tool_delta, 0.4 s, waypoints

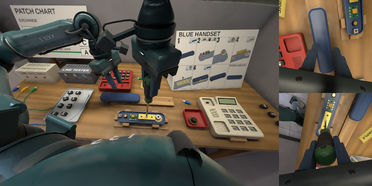R 29 188 189, 3 100 0, -45 1 89, 31. L -98 271 299, 22 97 -10, -43 0 -90, 30. Base. Head 21 48. Camera 397, 0 74 67, 100 0 0

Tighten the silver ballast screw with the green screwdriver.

R500501500497500387469 L500500500 B500500500
